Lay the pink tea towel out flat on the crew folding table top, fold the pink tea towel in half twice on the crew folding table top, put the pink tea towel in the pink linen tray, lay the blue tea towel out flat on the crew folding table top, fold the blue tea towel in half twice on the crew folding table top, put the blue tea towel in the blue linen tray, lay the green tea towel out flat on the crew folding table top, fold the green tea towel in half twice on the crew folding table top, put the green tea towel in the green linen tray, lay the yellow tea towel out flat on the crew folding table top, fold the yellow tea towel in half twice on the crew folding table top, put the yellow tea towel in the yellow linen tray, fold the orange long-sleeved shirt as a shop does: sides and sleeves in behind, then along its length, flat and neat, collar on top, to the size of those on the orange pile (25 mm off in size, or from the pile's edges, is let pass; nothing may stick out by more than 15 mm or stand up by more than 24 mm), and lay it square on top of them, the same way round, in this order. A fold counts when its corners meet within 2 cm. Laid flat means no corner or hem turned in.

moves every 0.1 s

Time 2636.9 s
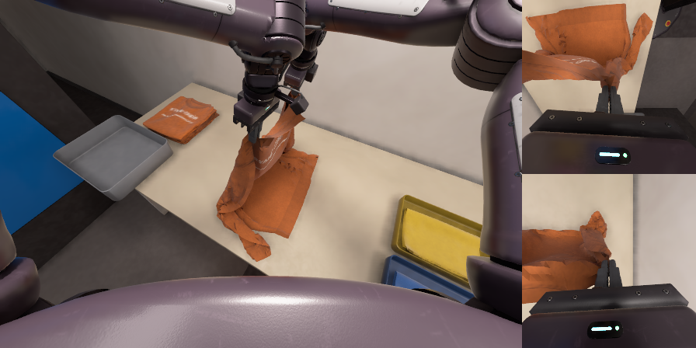C555 R528586397505591540546462580002e562514307 L495586342488599507442499419002e443497294 E500555

R498501501
hold
hold
L500501500
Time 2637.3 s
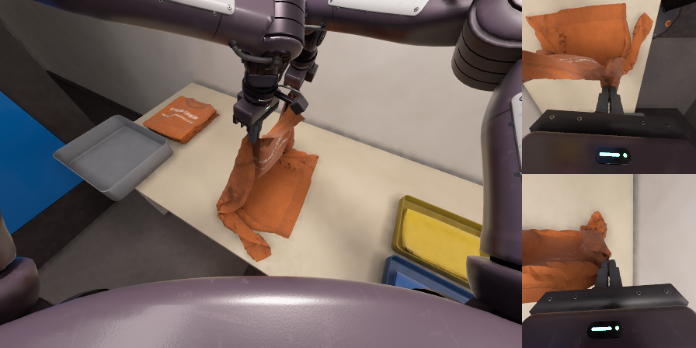C555 R528586397505591540546462580002e562514307 L495586342488599507442499419002e444496294 E500555

hold
hold
hold
hold
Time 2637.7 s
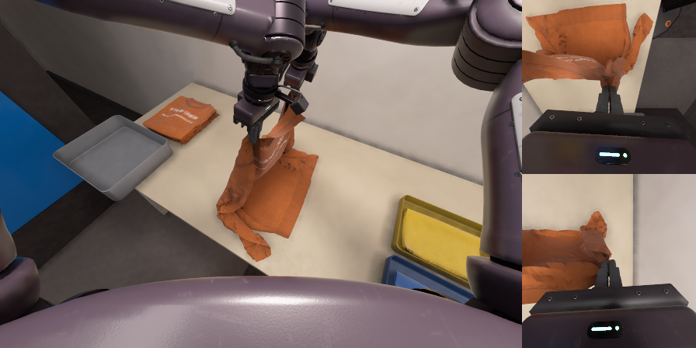C555 R528586397505591540546462580002e562514307 L495586342488599507442499419002e444497294 E500555

hold
hold
hold
hold
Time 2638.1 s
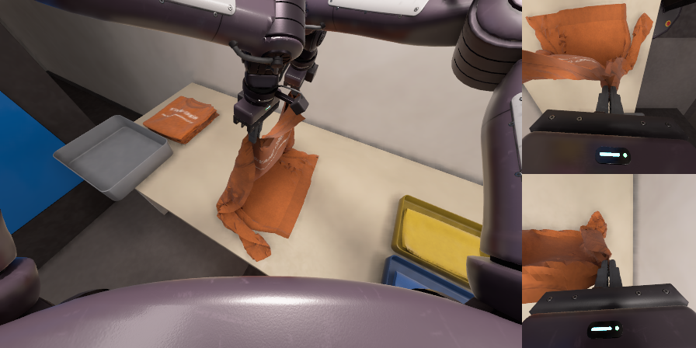C555 R528586397505591540546462580002e562514307 L495586342488599507442499419002e444497294 E500555

hold
hold
hold
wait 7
R499497500e502495500 L499497500e502495500
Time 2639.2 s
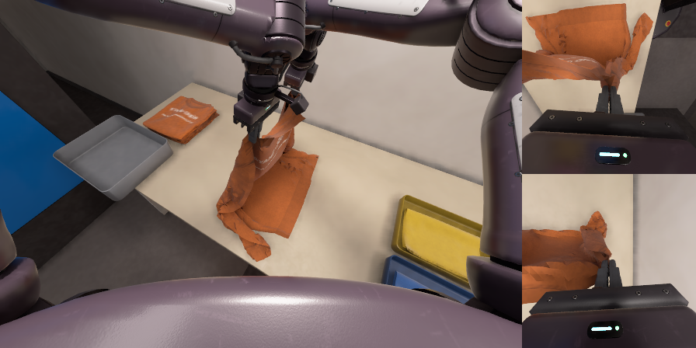C555 R528586397505591540546462580002e562514307 L495586342488599507442499419002e444497294 E500555

R499490500e502488500 L499490500e502488500
R499482500e502481500 L498482500e502482500
R499477500e501478499 L498477500e503478499
R498474500e501477499 L499474500e503477497
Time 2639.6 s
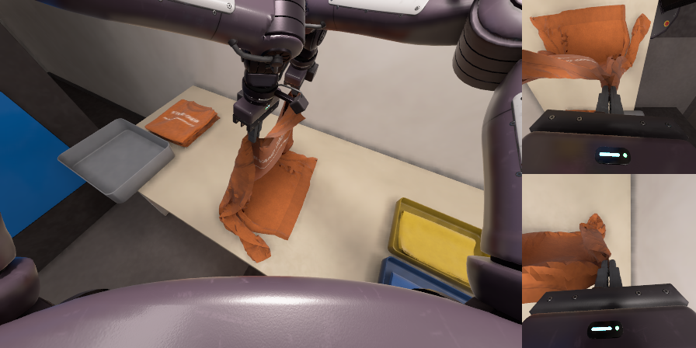C555 R528586397505591540546462580002e562514307 L495585342488599507442499419002e444496294 E500555

R498477501e501479499 L499477500e503478498
R499480501e502479500 L499481500e503480500
R499481501e502479499 L499481500e503479500
R499481501e503479499 L499481501e503479500
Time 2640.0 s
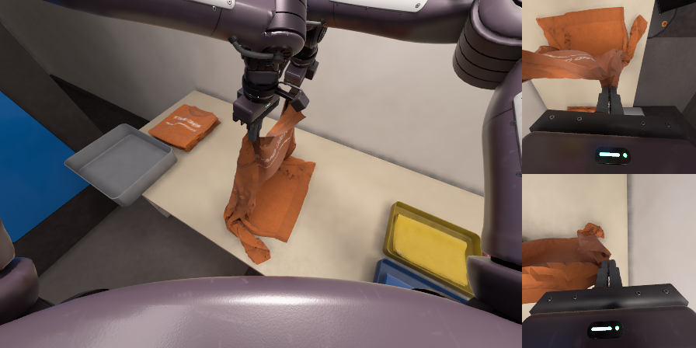C555 R528585397505591540546462581002e562513306 L495584342488599507442499419002e444496294 E500555

R499481500e503479500 L499481500e503479500
R499481500e503479500 L498481500e503479500
R499480500e502478499 L498480500e503479500
R498482501e502480500 L499482500e503480501
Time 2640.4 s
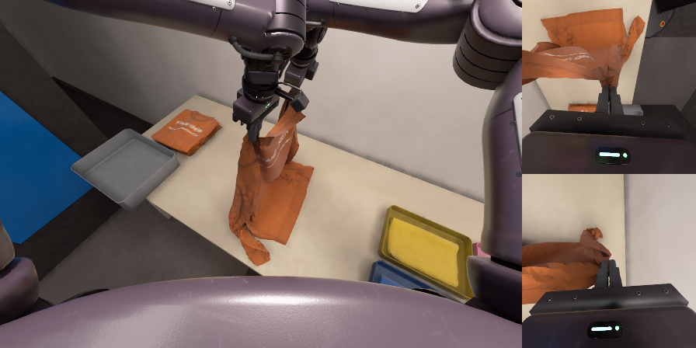C555 R528585397505591540546462580002e562512306 L495585342488599507442499419002e444495294 E500555

R498488501e503483501 L499488500e503483502
hold
hold
L498501501
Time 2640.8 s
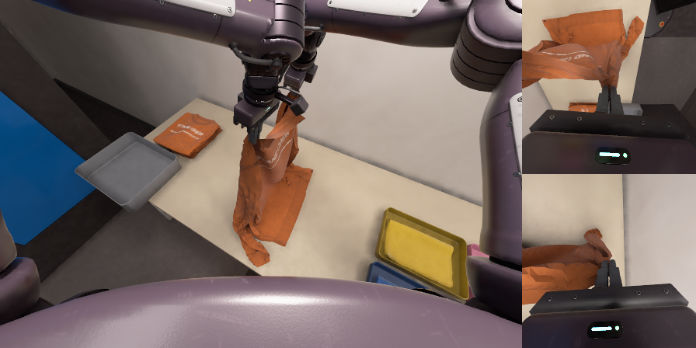C555 R528587397505591540546462580002e562514307 L495587342488599507442499419002e444497294 E500555

hold
hold
hold
R499500500 B499499500
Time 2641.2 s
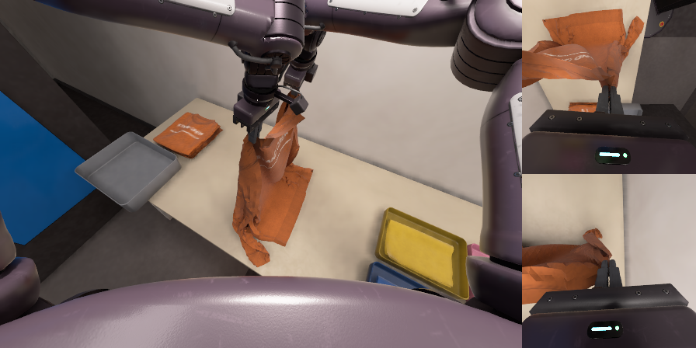C555 R528586397505591540546462580002e562514307 L495586342488599507442499419002e444496294 E500555

B494493500
B485481500
B476469500
B471462499
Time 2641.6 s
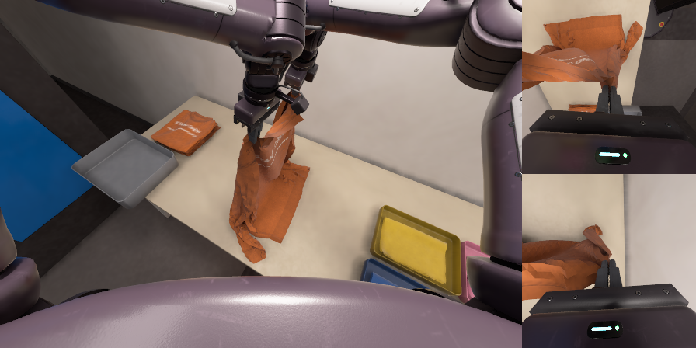C555 R529587397506592540545462581002e565514305 L496587342489599507442499418002e447496292 E500555

B470461499
B474466499
B482477500
hold
